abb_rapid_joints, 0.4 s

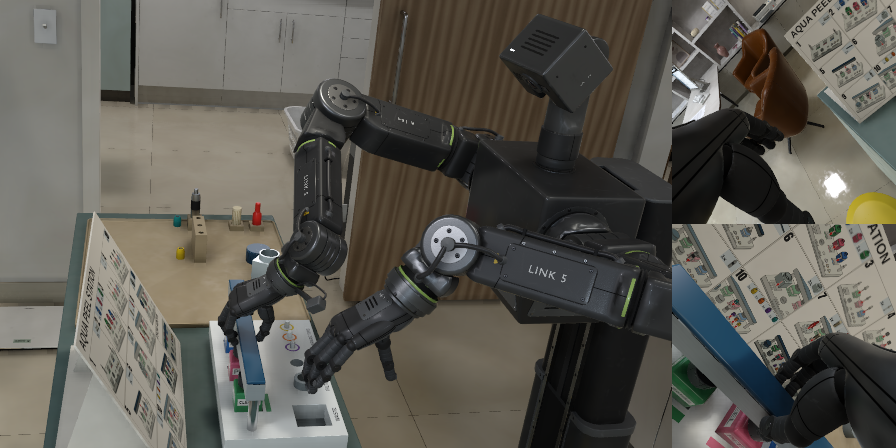R joints 108 7 -121 98 66 -73 95, 527 -3 131, -1 -25 -97, 100 -2 -1, 27, tips 11 17 105, 19 57 105, 2 57 106, -8 36 47, -18 36 43. L joints -3 105 15 124 85 -62 42, 453 344 289, 0 0 -100, -100 0 0, 81, tips 13 10 103, 18 -89 104, 3 -90 105, -11 -90 102, -24 -88 86. Torso joints 785. Base. Camera 709 1143 836, -24 -89 -39, -97 21 11
T_ROB_R: MoveAbsJ [108.3,6.6,-121.5,98.4,66.2,-73.5,95.3], vmax, fine, tool0;
T_ROB_R: g_MoveTo 27.3;
T_ROB_R: Set_thumb [11.4,17.2,104.6];
T_ROB_R: Set_index [19.2,57.1,105.5];
T_ROB_R: Set_middle [2.3,57.1,105.6];
T_ROB_R: Set_ring [-8.3,35.7,47.3];
T_ROB_R: Set_little [-18.5,35.5,42.9];
T_ROB_L: MoveAbsJ [-2.9,104.9,15.2,123.6,85.3,-62.4,41.9], vmax, fine, tool0;
T_ROB_L: g_MoveTo 80.6;
T_ROB_L: Set_thumb [12.6,10.3,103.3];
T_ROB_L: Set_index [17.7,-89.0,104.3];
T_ROB_L: Set_middle [3.3,-89.5,105.3];
T_ROB_L: Set_ring [-10.6,-90.1,102.1];
T_ROB_L: Set_little [-23.6,-87.9,85.7];
Set_torso [785.4];
Set_base [0.0,0.0,0.0];

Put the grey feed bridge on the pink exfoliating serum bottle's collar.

T_ROB_R: MoveAbsJ [114.7,15.3,-121.0,107.5,66.6,-70.7,91.0], vmax, fine, tool0;
T_ROB_R: g_MoveTo 55.7;
T_ROB_R: Set_thumb [12.5,3.0,104.5];
T_ROB_R: Set_index [19.2,74.8,105.5];
T_ROB_R: Set_middle [4.4,74.5,105.7];
T_ROB_R: Set_ring [-8.3,34.2,52.0];
T_ROB_R: Set_little [-18.0,34.0,44.9];
T_ROB_L: MoveAbsJ [-3.1,105.2,15.4,123.6,85.6,-62.3,42.0], vmax, fine, tool0;
Set_torso [784.5];
